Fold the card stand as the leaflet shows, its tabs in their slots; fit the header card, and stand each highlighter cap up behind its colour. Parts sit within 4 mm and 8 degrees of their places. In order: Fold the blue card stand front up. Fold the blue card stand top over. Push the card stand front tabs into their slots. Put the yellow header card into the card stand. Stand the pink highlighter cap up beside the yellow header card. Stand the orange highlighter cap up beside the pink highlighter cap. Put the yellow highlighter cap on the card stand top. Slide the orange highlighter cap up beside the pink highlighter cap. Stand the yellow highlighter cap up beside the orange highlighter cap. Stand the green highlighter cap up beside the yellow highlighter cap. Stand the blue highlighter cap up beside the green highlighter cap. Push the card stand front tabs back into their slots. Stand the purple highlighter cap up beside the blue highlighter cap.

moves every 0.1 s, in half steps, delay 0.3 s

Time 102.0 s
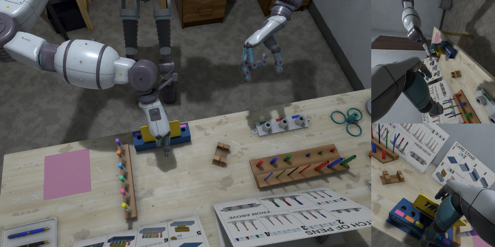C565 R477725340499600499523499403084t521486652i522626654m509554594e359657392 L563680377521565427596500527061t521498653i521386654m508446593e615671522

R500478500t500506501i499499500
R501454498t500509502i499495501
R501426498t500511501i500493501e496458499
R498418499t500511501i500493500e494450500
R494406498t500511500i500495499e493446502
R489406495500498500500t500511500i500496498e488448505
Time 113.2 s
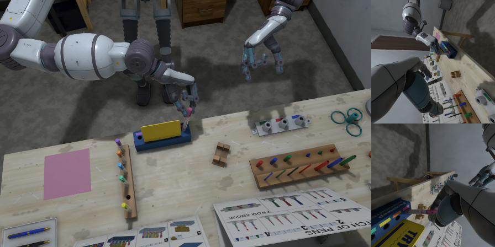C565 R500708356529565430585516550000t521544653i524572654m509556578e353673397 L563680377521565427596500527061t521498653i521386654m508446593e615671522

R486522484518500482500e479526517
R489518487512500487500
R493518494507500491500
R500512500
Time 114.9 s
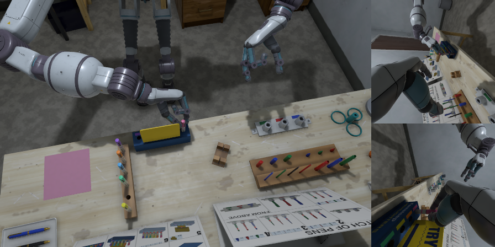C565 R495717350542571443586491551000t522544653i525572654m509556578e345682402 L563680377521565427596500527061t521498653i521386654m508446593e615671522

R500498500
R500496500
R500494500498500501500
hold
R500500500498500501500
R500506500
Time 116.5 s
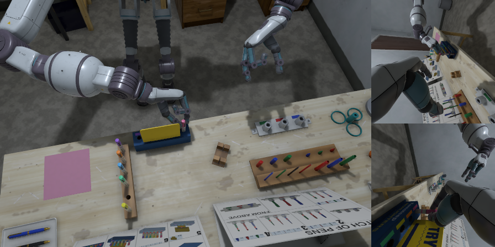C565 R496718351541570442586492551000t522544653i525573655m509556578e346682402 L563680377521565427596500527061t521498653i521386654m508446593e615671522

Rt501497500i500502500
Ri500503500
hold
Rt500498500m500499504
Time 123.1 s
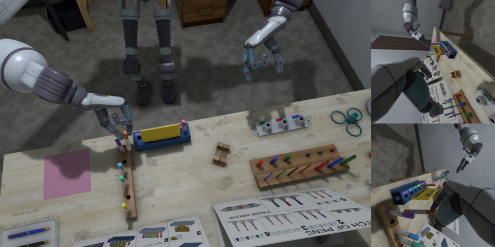C565 R449700336534570437587503550000t520544653i524572655m509555579e317670416 L563680376521565427596500527061t521498653i521386654m508446593e615671522

R642512543488500513500
R632510527488500511500
R617508513489500509500
R587508502490500507500e589498457
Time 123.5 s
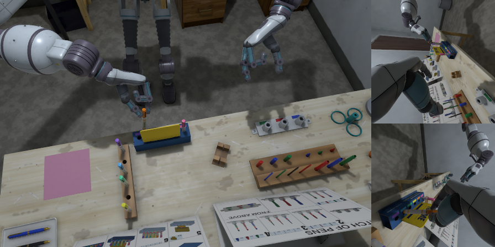C565 R466701354531567432586511550000t521544653i524572655m509556579e323667411 L562680377521564427596500528061t521498653i521386654m508446593e615671522

R562508495492500506500
R531504494
Rt506525490
hold
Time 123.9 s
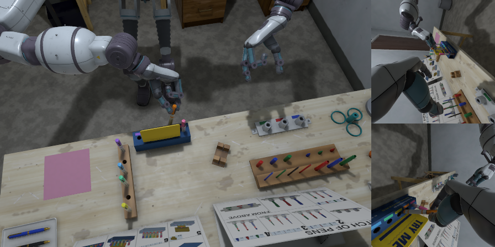C565 R489703357526563427585521549000t521544653i524572655m509556578e344668399 L563680377521565427596500528061t521498653i521386654m508446593e615671522

hold
hold
hold
R501502498
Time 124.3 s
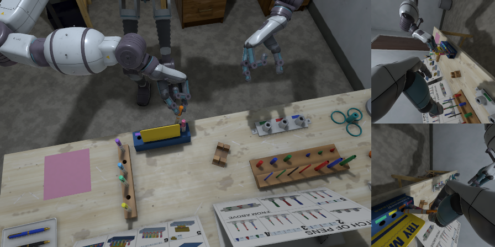C565 R493703356525562426584523548000t521544653i524572655m509556578e348668397 L563680377521565427596500527061t521498653i521386654m508446593e615671522

R499504498
R497506497
R497506497
R499508498
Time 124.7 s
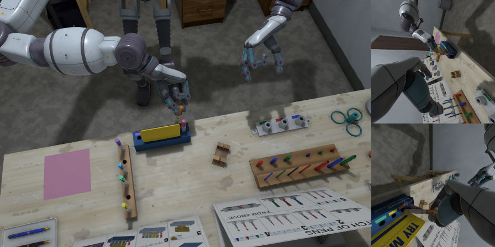C565 R493703356525562426584523548000t521544652i524572655m509556578e348668397 L563680377521565427596500527061t521498653i521386654m508446593e615671522

R502508501
R503508503
R503506503
R501508502
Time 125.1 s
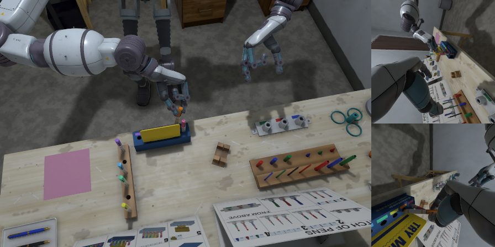C565 R493705356525562426584523548000t521544652i524572655m509556578e348669398 L563680377521565427596500527061t521498653i521386654m508446593e615671522

R501508502
hold
hold
hold
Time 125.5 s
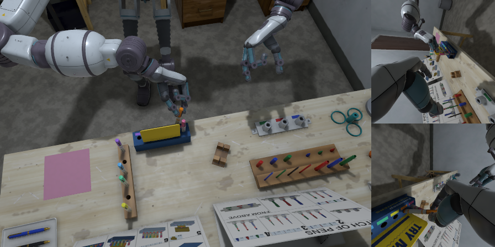C565 R493706356525562426584523548000t521544652i524572655m509556578e348670398 L563680377521565427596500527061t521498653i521386654m508446593e615671522

hold
R499496498
R497494497
R497492497
hold
R501502502t506525491
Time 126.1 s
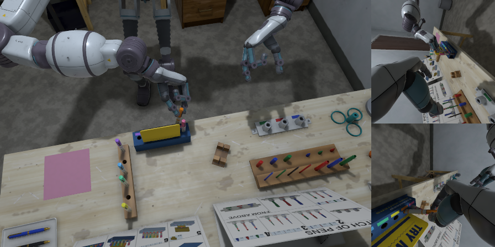C565 R494707356525562426584523548000t521544652i524572655m509556578e348670398 L563680377521565427596500527061t521498653i521386654m508446593e615671522

R503508503
R503508505
R501508502
R501508502
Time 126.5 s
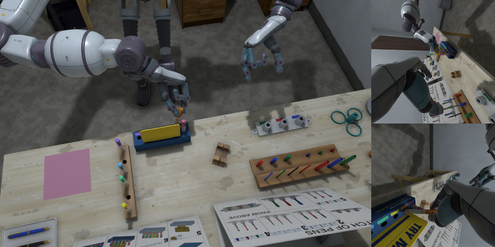C565 R493706356525562426584523548000t522544653i524572655m509556578e348670398 L563680377521565427596500527061t521498653i521386654m508446593e615671522

hold
R502502501
hold
hold
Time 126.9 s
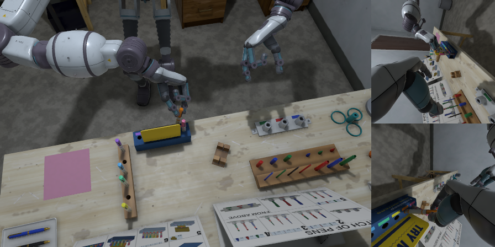C565 R494708357525562426584523548000t522544653i524572655m509556578e349671398 L563680377521565427596500527061t521498653i521386654m508446593e615671522

hold
R489498488510500493500
R478498475521500483500
R469504464527500477500
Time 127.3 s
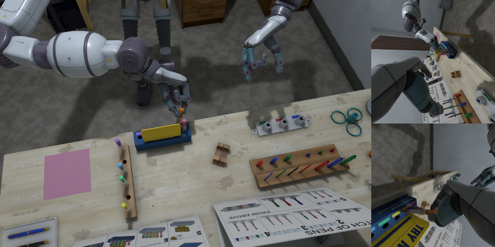C565 R494708357525562426584523548000t522544653i524572655m509556578e349671398 L563680377521565427596500527061t521498653i521386654m508446593e615671522

R469514462530500475500
R477528471525500478500
R488540482517500484500
R497542495509500492500e495530511
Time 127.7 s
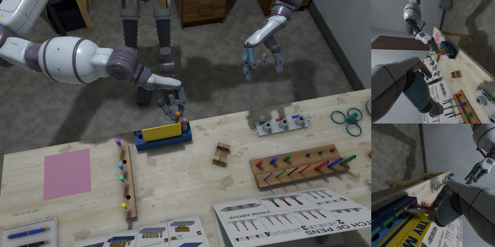C565 R490708352532569435586507550000t522544653i524572655m509556578e344673400 L563680377521565427596500527061t521498653i521386654m508446593e615671522

R499534498e498516506
R500520500e499506502
hold
R500502500
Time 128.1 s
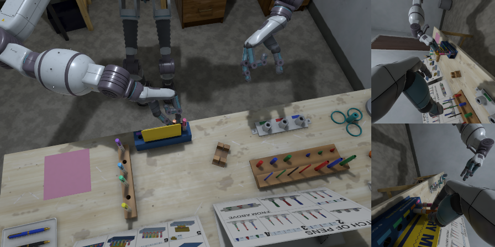C565 R488716349539572443586493550000t523544653i524572655m509556578e340680404 L563680377521565427596500527061t521498653i521386654m508446593e615671522

hold
hold
hold
hold
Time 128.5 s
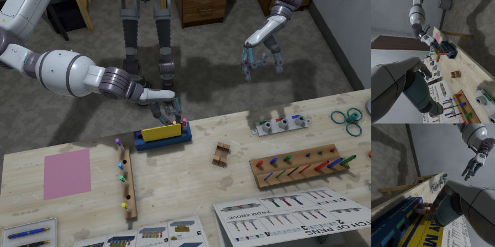C565 R488717350539572443586493550000t522544653i524572655m509556578e340681404 L563680377521565427596500527061t521498653i521386654m508446593e615671522

Rt503513496i502488496
Rt501500500i500499500
Rt500499500i500501500
hold
Rt500500499i500500499
Rt500499500i500501500
R500500500t501497500i500503500
hold
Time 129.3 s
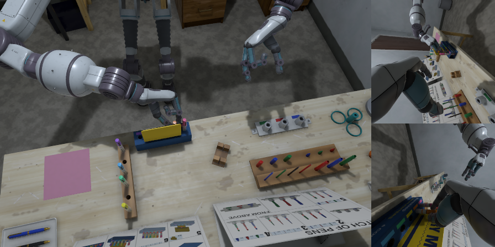C565 R488718349539572443586493550003t522542653i524574655m509556578e340681404 L563680377521565427596500527061t521498653i521386654m508446593e615671522

Rt500498500m500500501
Rt499499500i499501500m500499506
R496490505m500498509
R490476512m500497507
R474460520m500499505
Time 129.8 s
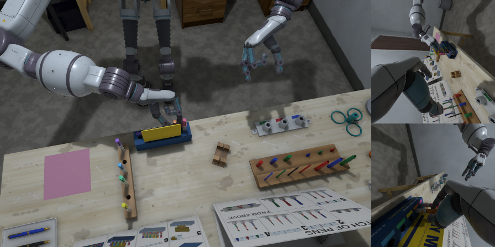C565 R488718350539572443586493550007t523539653i524577655m509556579e340681404 L563680377521565427596500527061t521498653i521386654m508446593e615671522

R452450522m500499504
R420452512m500500503
R384464498m499500503e409476551
R360476479e401482563
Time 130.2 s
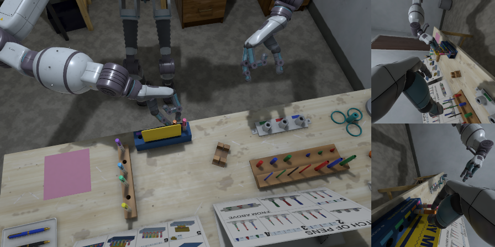C565 R486714352539572443586494550006t522539653i523577655m509553588e338679405 L563680377521565427596500527061t521498653i521386654m508446593e615671522

R356480465m500501502e410488566
R379484434500498500500e446496543
R419492396499498502500m500501501e495502505
R460502364499500504500e538506469
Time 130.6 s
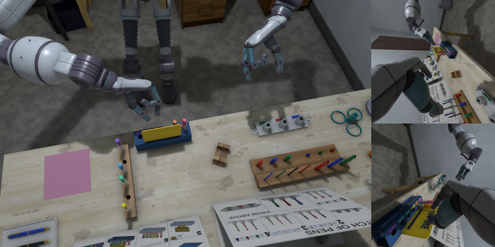C565 R465706352539572442586494550006t522539653i523577655m508553591e321675414 L563680377521564426596500527061t521498653i521386654m508446593e615672522

R487508349496500505500e566506450
R496508347e581502442
R495504349495500505500e590498438
R494502355495502505500e594494441
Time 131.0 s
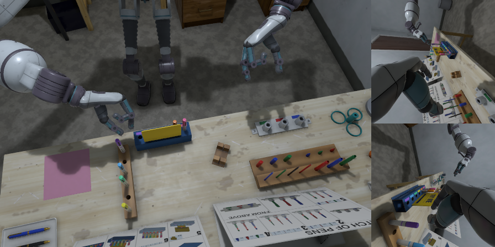C565 R447703334539572442586494551007t522539653i523577655m509554593e317675417 L562680377521564426596500527061t521498653i521386654m508446593e615671522

R497504364495502505500e594488446
R499504385e586486454
R500504413495502503500e568484465
R499502446e543490479
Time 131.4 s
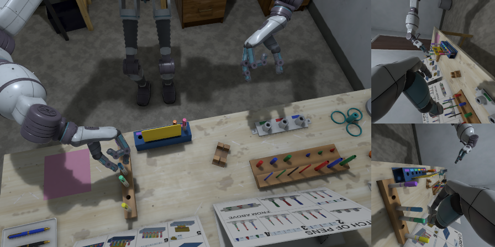C565 R445704304538571441585498552007t522539653i523577655m508554593e335676406 L562680377521565427596500528061t521498653i521386654m508446593e615671522

Re519494491
R499502496
hold
hold
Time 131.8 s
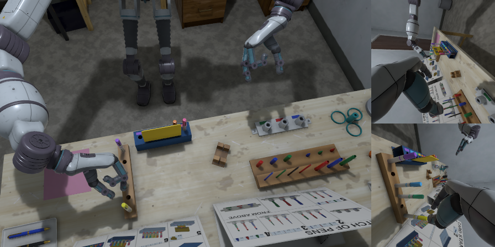C565 R445705286538571440585499552007t522539653i523577655m508554593e349673398 L563680376521565427596500528061t521498653i521386654m508446593e615671522

hold
hold
R505514491t499496500i499504500
R512528480t499493500i499506500
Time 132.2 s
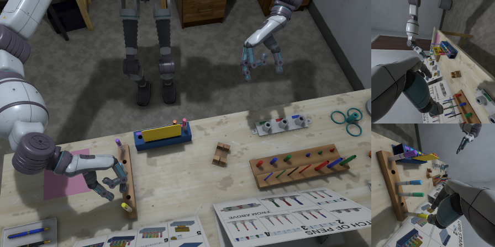C565 R445705286537570439586500552007t522539653i523577655m508554593e349673398 L563680377521565427596500527061t521498653i521386654m508446593e615671522

R518542474
R518544474t500497500
R515542477499502502500
R512534480i500501500
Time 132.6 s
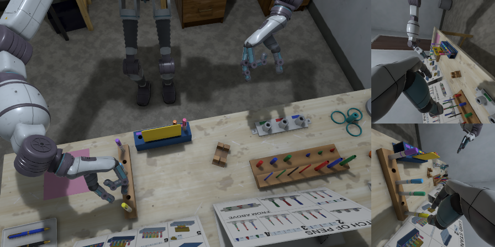C565 R446708284537570439586500552012t521535653i523581655m508554593e352674397 L562680377521564427596500527061t521498653i521386654m508446593e615671522

R506518487
hold
hold
hold
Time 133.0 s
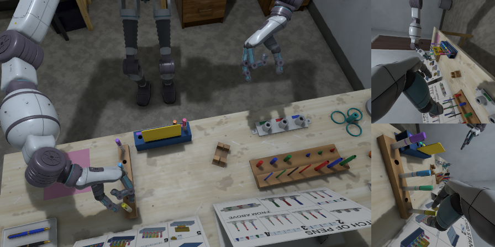C565 R449716279536571439586500551016t521532653i523583655m508554593e360677395 L563680377521565427596500528061t521498653i521386654m508446593e615671522

R500500500
Rt500503500i500497500
Rt500505500i500495500
hold
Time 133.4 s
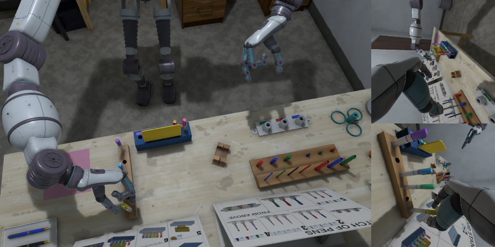C565 R449716278536571439586501551017t521532653i523584655m508554593e361677395 L563680377521565427596500527061t521498653i521386654m508446593e615671522

Rt500504500i500495500
Rt500503500i500495500
Rt500503500i501495500
Rt500503500i501495500
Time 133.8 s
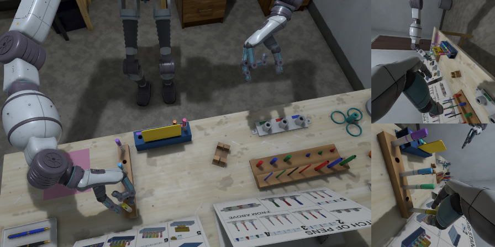C565 R449716278536571439586501551010t521537653i523579655m508554593e361677395 L563680377521565427596500527061t521498653i521386654m508446593e615671522

Rt500504500i501495500
Rt500504500i500495500
Rt500504499i500495498
Rt501513496i502486495m500500497
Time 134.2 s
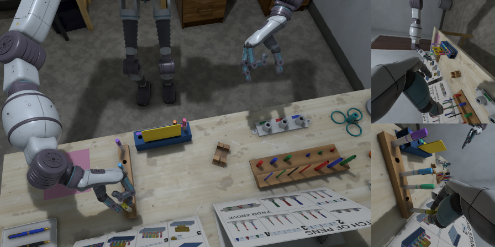C565 R449716278536571439586501551004t521540653i524573655m508554593e361677395 L563680377521565427596500527061t521498653i521386654m508446593e615671522

Rt502523491i504477490m500499496
Rt503525490i505476489m500500496
Rt503525491i505474489m500500496
Rm500500496
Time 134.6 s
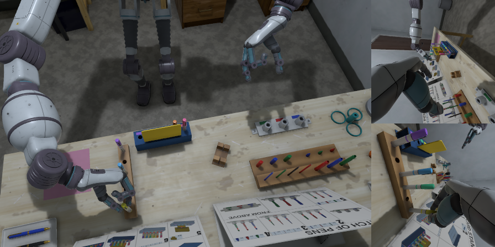C565 R449716278536571439586501551000t521542653i524571655m508554591e361677395 L563680377521565427596500527061t521498653i521386654m508446593e615671522

Rt503525491m500500496
Rt506525491i504475490m500500496
R500496500
R500480500m500500496
